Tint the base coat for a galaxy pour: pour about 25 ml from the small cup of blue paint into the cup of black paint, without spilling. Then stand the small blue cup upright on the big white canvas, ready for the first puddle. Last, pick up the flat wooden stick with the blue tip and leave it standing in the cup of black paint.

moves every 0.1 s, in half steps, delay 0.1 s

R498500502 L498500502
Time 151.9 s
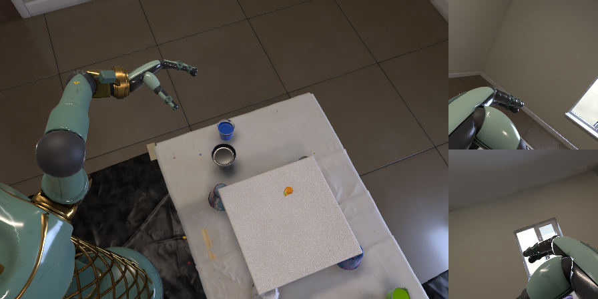C565 R453678223533518593588458477081t513490603i518589604m503589605e366683174 L480666362589529464464493407081t513510603i518411604m503411605e438632309

R498494502 L498496502
R496482500e500482500 L498484502e502484498
R496466500e500466500 L498466502e502466500
R496454502e500458500 L498454502e500458498
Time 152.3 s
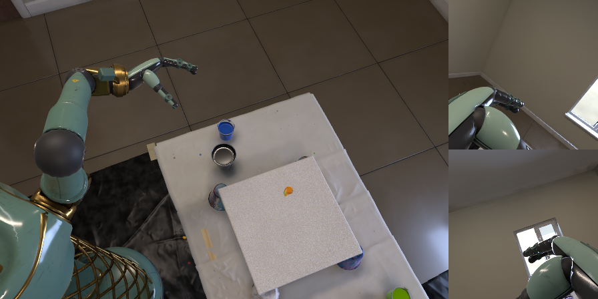C565 R453675223533518593588458477081t513490603i518589604m503589605e366682174 L480663362589529464464493407081t513510603i518411604m503411605e438630308

R496450502e500456500 L498450502e498458494
R496454500e500456500 L498454502e500460496
R498460500e500458500 L498460502e502460498
R498460502e502460500 L498464500e502460500
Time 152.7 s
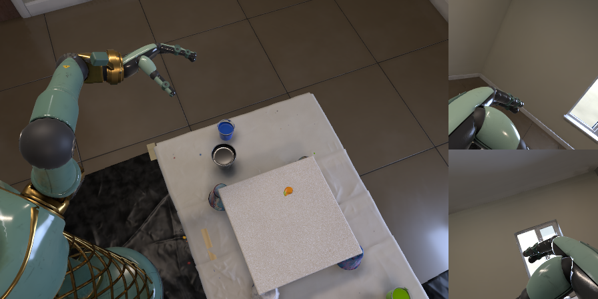C565 R453664223533518593588458477081t513490603i518589604m503589605e366672174 L480653362589529464464493407081t513510603i518411604m503411605e438621308

R498460502e500460500 L498462500e502460500
R496468500e500460500 L498468502e504460504
R496482500e500472500 L498482502e504472506
hold
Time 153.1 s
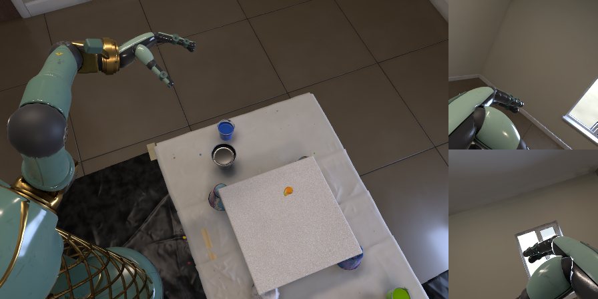C565 R453657223533518593588458477081t513490603i518589604m503589605e366663174 L480645362588529464464493407081t513510603i518411604m503411605e438612308

hold
R498498502 L498500502
hold
Lt500499500i500501500m500501500
L498510506500500502500t500495501i500505501m500505500e512504506
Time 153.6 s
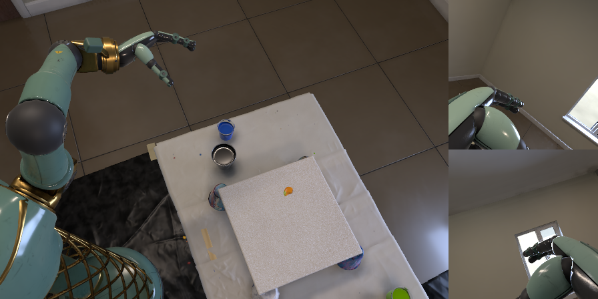C565 R453657223533518593588458477081t513490603i518589604m503589605e366662174 L480645362589529464464493407081t513510603i518411604m503411605e438610308

L500526512502500506500t500496501e530510516
L502546520504500510500t500494501i500504501m500501500e540514528
L506562526506500514500t500499500i500501500m500502500
L508576530508500518500m500501500
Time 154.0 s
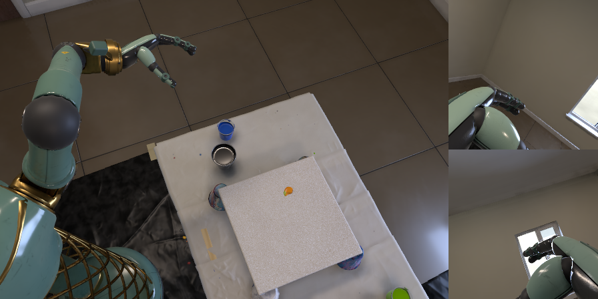C565 R453656223533518593588458477081t513490603i518589604m503589605e366662174 L480651364587534464465493407078t513506604i518416605m503415605e443612312

L510588534510500522500t500501500
L510594534512500524500
L510596534512498524500
L508596534510498524500e544546542
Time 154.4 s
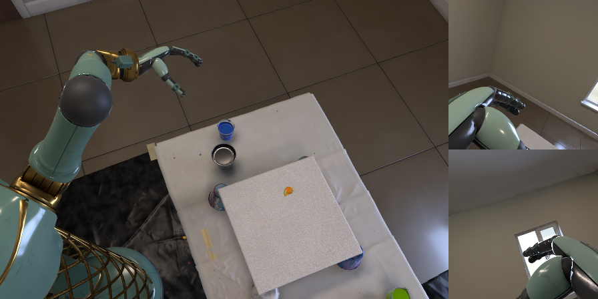C565 R453656223533518593588458477081t513490603i518589604m503589605e366662174 L482670371581549467465495406077t513506604i518416605m503415605e451617324

L508594534510498524500e538548540
L510594532510498524500e528544538
L510594532512500524500
L510594532512500524500
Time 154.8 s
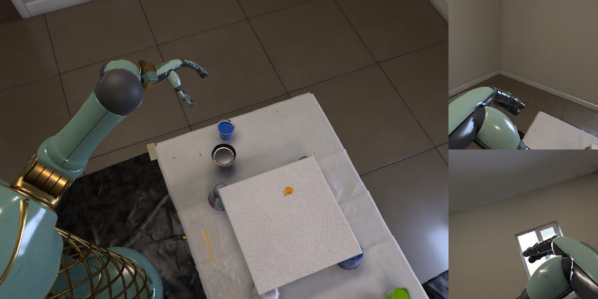C565 R453656223533518593588458477081t513490603i518589604m503589605e366662174 L485692379570565472467495406077t513505605i518416605m503415605e459628334

L510594532510498524500
L510592532512498524500
L510592532512500524500
L510594532510500522500
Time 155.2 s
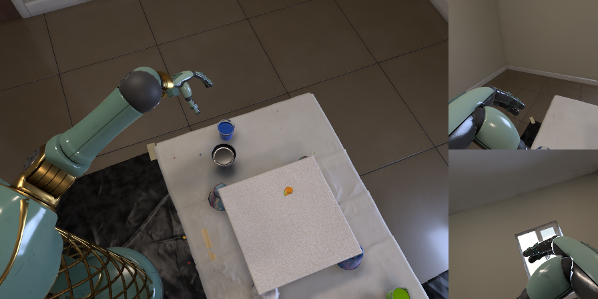C565 R453656224533518593588458477081t513490603i518589604m503589605e366662174 L487714386557579478467497406077t513505605i518416605m503416605e464640342

L510594530510498522500
L510594524510498520500
L508594518508500514500
L504586512506500510500e496572520
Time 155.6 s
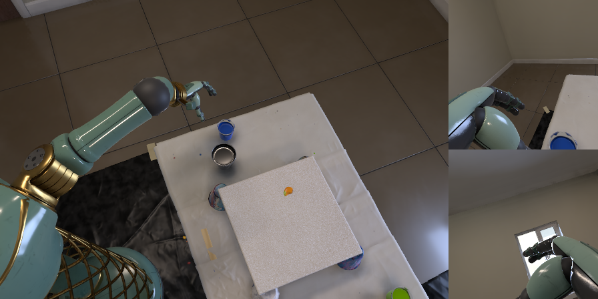C565 R453656224533518593588458477081t513490603i518589604m503589605e366662174 L490736393543589484468499405077t513505605i518416605m503416605e465655348

L502570508504500506500e492562510
L500552502
L498534500
L498518498
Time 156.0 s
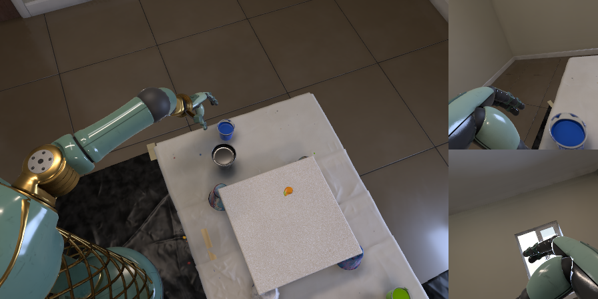C565 R453657224533518593588458477081t513490603i518589604m503589605e366663174 L490753395539591487468500405077t513505605i518416605m503416605e463668352

hold
hold
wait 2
L496498500
L496498498
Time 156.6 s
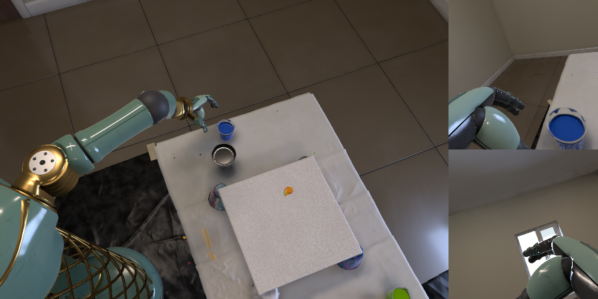C565 R453656224533518593588458477081t513490603i518589604m503589605e366663174 L490755395539591487468500405077t513505605i518416605m503416605e462670352

L496498498
hold
hold
L504504496
L514512494
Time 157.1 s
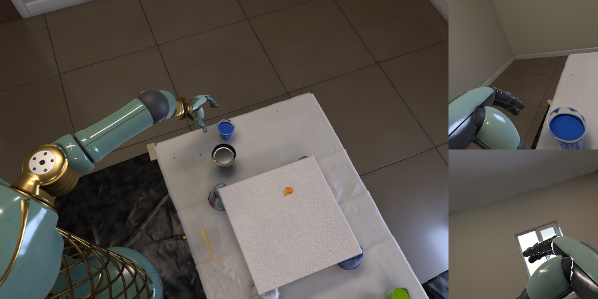C565 R453656224533518593588458477081t513490603i518589604m503589605e366663174 L490755395539591487468500405077t513505605i518416605m503416605e462670352

L522518490
L526522488
L530526488
L530526488500498502500
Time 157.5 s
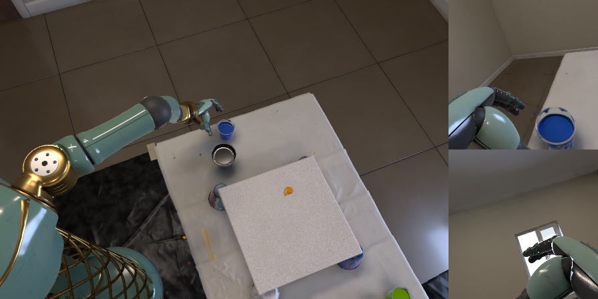C565 R453656224533518593588458477081t513490603i518589604m503589605e366663174 L495759393539591487468500405077t513505605i518416605m503416605e463674351

L524522488
L520518490
L514512492
L508506496
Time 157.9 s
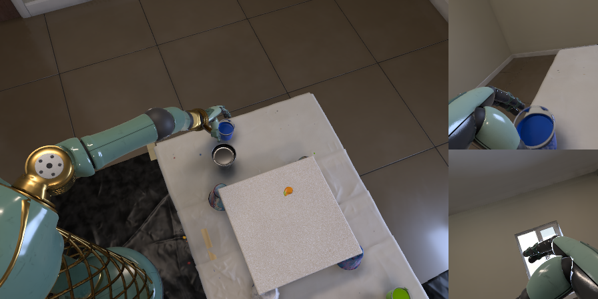C565 R453656224533518593588458477081t513490603i518589604m503589605e366663174 L501765391538592487469499405077t513505605i518416605m503416605e464681347

hold
L498500498
hold
hold
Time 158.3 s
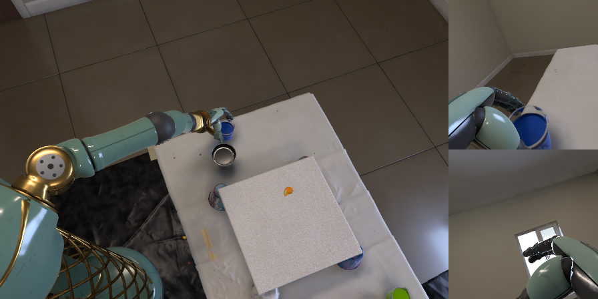C565 R453656224533518593588458477081t513490603i518589604m503589605e366663174 L503766391538592487469500405077t513505605i518416605m503416605e464682347

Lt500496500i500505500m500504500
Lt500495500i500506500m500505500
Lm500505500
Lt500496500i500505500m500505500
Lt500496500i500505500m500505500
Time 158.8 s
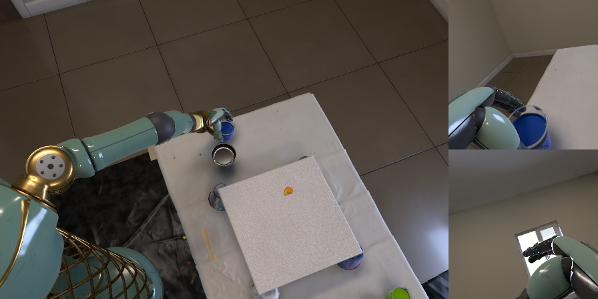C565 R453656224533518593588458477081t513490603i518589604m503589605e366663174 L503766391538592487469500405067t513501605i518422605m504420605e464683347

Lt500495500i500506500m500505500
Lt500496500i500505500m500505500
Lt500496500i500505500m500505500
Lt500496500i500505500m500505500
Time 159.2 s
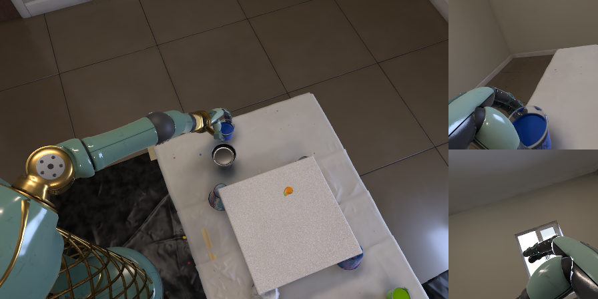C565 R453656224533518593588458477081t513490603i518589604m503589605e366663174 L503766391538592487469500405056t513496605i518428605m504426605e464682347

Lt500496500i500505500m500505500
Lt500496500i500505500m500505500
Lt500496500i500502500m500505500
Lt500501500i500499500m500505500
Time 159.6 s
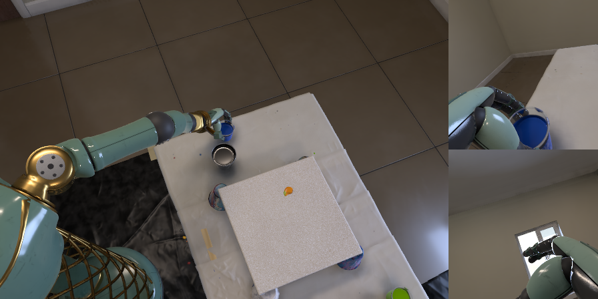C565 R453656224533518593588458477081t513490603i518589604m503589605e366663174 L503766391538592487469500405047t513493605i518433605m504432605e464682347

Li500499500m500505500
Lt500496500i500503500m500501500
Lt500490499i500506499
Lt500486499i500508499m500501499
L498496500m500503499
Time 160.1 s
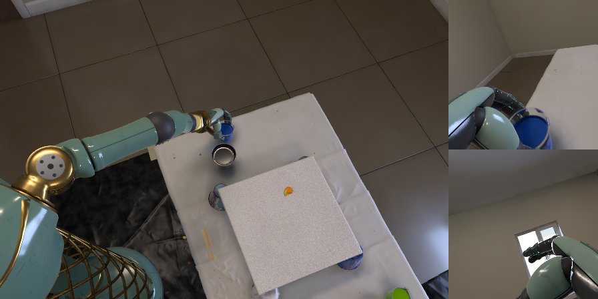C565 R453656224533518593588458477081t513490603i518589604m503589605e366663174 L503766391538592487469500405045t513492604i518434605m504434606e464682347

L498488500t501488499i500508499m500505499
L496480498
L496468494m500505499
L496456490
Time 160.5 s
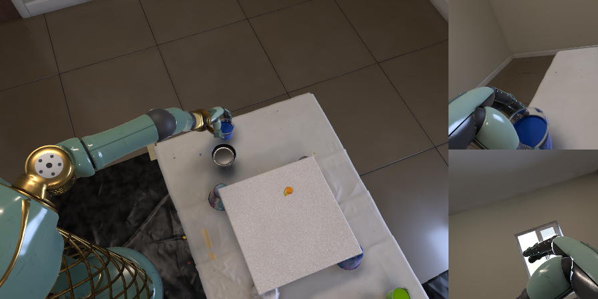C565 R453656224533518593588458477081t513490603i518589604m503589605e366663174 L503763391538592487469500405044t513491604i518434605m504434605e464680347

L492446484500496500500
L488440476500492500500
L484436464502492502500
L480440452506490506500
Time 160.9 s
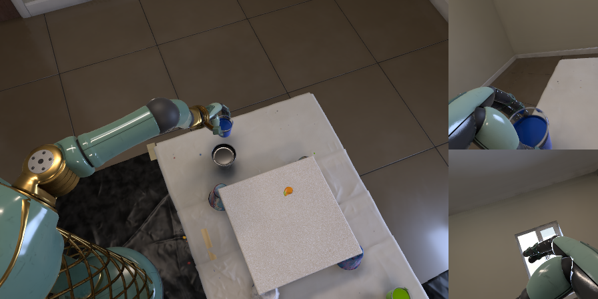C565 R453656224533518593588458477081t513490603i518589604m503589605e366663174 L501751386538592489472500404043t513490604i518434605m504434605e468667345

L478458442510486510500e538464406
L478478436514486516500
L480492446516490520500
L486498464518496522500
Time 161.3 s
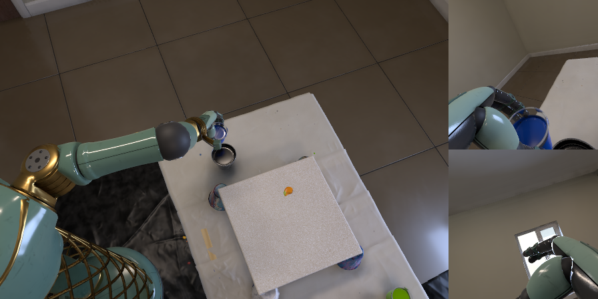C565 R453656223533518593588458477081t513490603i518589604m503589605e366662174 L497743374530595500481506402043t513491604i518434605m504434605e475657327

L492502480516500522500
L494504488514502520500
L496502496512502516500
L498502498510504514500
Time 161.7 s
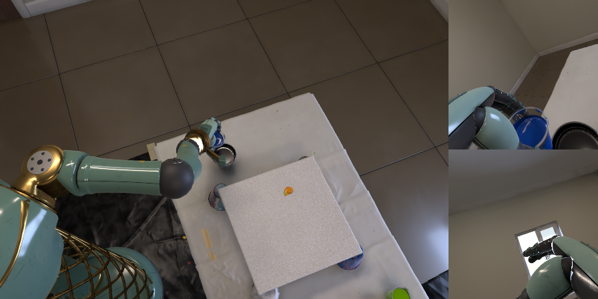C565 R453656223533518593588458477081t513490603i518589604m503589605e366662174 L495743371515598512480515403043t513491604i518434605m504435605e477662310

L500500498508504510500
L500500498506502506500
hold
hold
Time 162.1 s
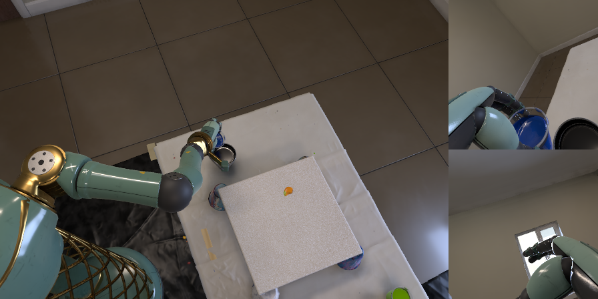C565 R453656223533518593588458477081t513490603i518589604m503589605e366662174 L495743370509598518477519405043t513491604i518434605m504435605e476666305

hold
hold
hold
L496500502
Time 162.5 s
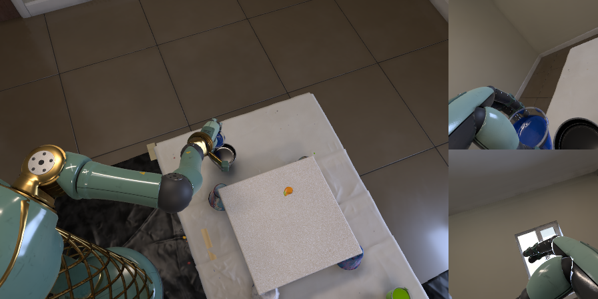C565 R453656223533518593588458477081t513490603i518589604m503589605e366662174 L495743370509598518477519405043t513491604i518434605m504435605e476666305

L496500504
hold
hold
hold
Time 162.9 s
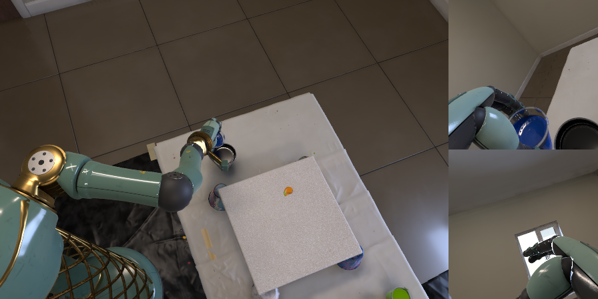C565 R453656223533518593588458477081t513490603i518589604m503589605e366662174 L495743371509598517477519405043t513491604i518434605m504435605e476666305

hold
hold
L500500500504500504500
L500500500506502510500
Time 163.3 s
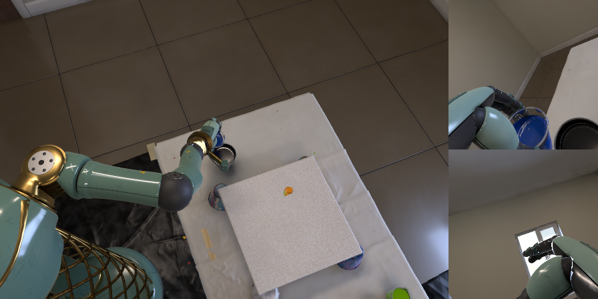C565 R453656223533518593588458477081t513490603i518589604m503589605e366662174 L495743371508598518477519405043t513491604i518434605m504435605e476666305

L500502498510502512500
L502504498512504514500
L502508498512504516500
L500508500514504516500
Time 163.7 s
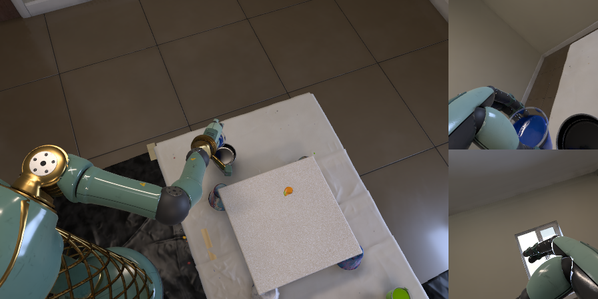C565 R453657223533518593588458477081t513490603i518589604m503589605e366662174 L495744371499597525472524407043t513491604i518434605m504435605e475671300

L500508500514504514500
L502508498514504514500
L502508498514504514500
L500506498514506514500
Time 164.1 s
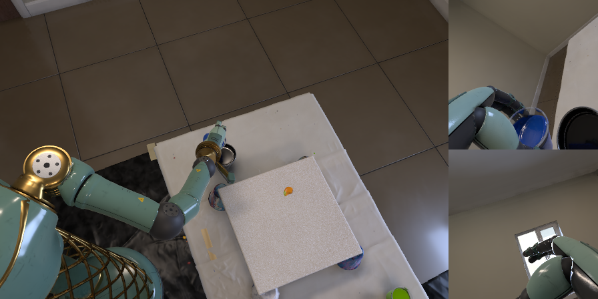C565 R453657223533518593588458477081t513490603i518589604m503589605e366662174 L496746371488593536467530411043t513491604i518434605m504435605e471680295

L500504498514504514500
L502504498514504516500
L502504498514504516500
L502504498514504514500
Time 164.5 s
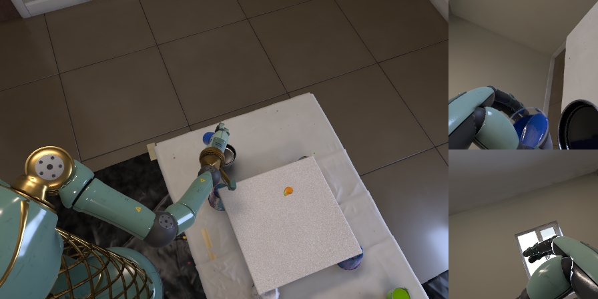C565 R453656223533518593588458477081t513490603i518589604m503589605e366662174 L496747371479586546460536416043t513491604i518434605m504435605e468688293

L502506500514504514500
L502504500514502514500
L500502498514500512500
L500502498510500510500
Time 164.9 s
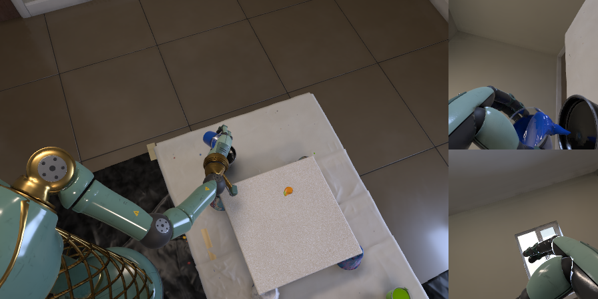C565 R453657223533518593588458477081t513490603i518589604m503589605e366662174 L497748370470577557454541421043t513491604i518434605m504435605e464695294

L500502500506500506500
L498502500504500504500
hold
L498500502502500502500
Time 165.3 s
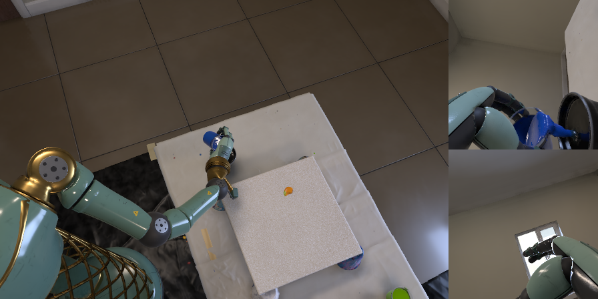C565 R453657223533518593588458477081t513490603i518589604m503589605e366662174 L497748370468573560452542423043t513491604i518434605m504435605e463696295

hold
hold
hold
hold
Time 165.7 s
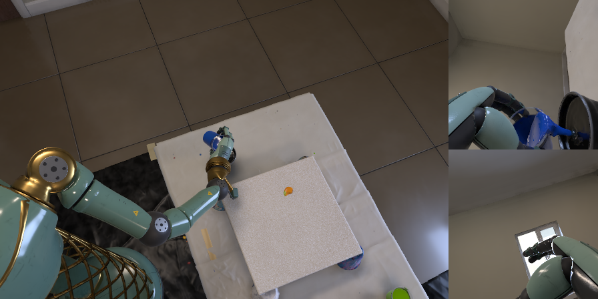C565 R453656223533518593588458477081t513490603i518589604m503589605e366662174 L497748370467573560452542423043t513491604i518434605m504435605e463697295

hold
hold
hold
hold
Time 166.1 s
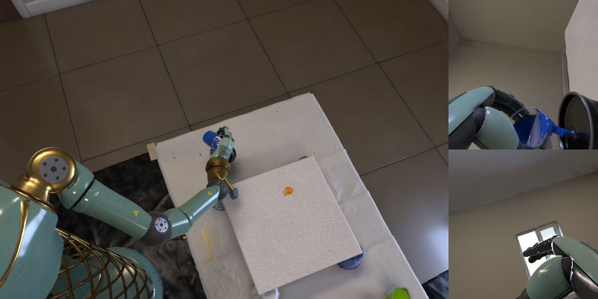C565 R453657223533518593588458477081t513490603i518589604m503589605e366662174 L497748370467573560452542423043t513491604i518434605m504435605e463697295

hold
hold
hold
hold
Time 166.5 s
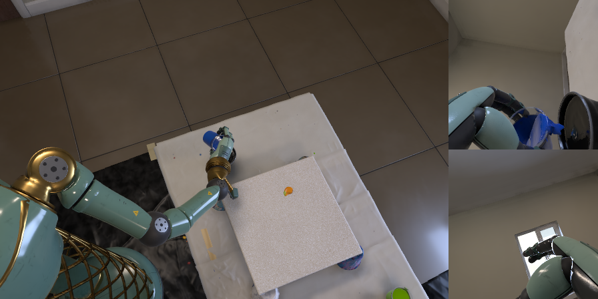C565 R453657223533518593588458477081t513490603i518589604m503589605e366662174 L497748370467573560452542423043t513491604i518434605m504435605e463697295

hold
hold
hold
hold
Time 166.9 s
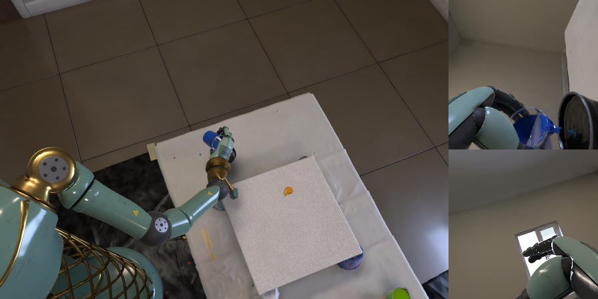C565 R453657223533518593588458477081t513490603i518589604m503589605e366662174 L497748370467573560452542423043t513491604i518434605m504435605e463697295

L496496502492500492500
L494494504486500486500
L494494504484500484500
L494494504482498482500
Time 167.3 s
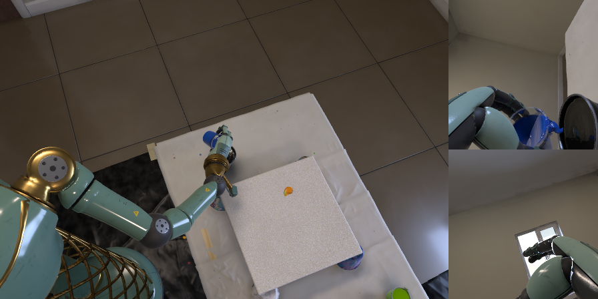C565 R453657223533518593588458477081t513490603i518589604m503589605e366662174 L496748370472579555455540420043t513491604i518434605m504435605e464694294

L492492506480496480500
L492492506480494478500
L492492506480494478500
L494492504480494480500
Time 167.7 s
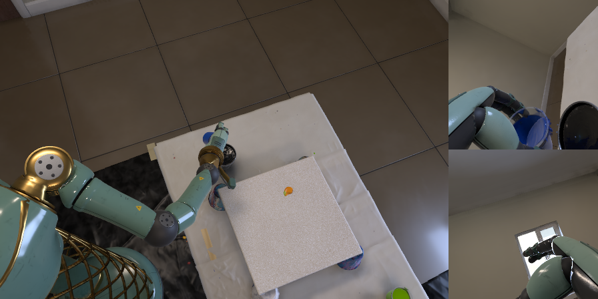C565 R453657223533518593588458477081t513490603i518589604m503589605e366662174 L496747371484590541463534413043t513491604i518434605m504435605e468687293

L494490504480494480500
L494488504482494480500
L494488502484494480500
L492490502484496482500
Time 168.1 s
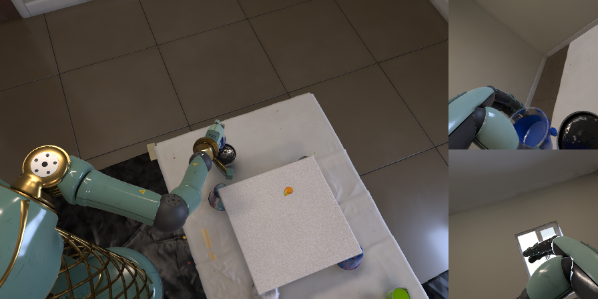C565 R453657223533518593588458477081t513490603i518589604m503589605e366662174 L495745371497596527472526408043t513491604i518434605m504435605e474675298

L494494502486496484500
L496496500488496486500
L496498502488496488500
L496500502490496488500
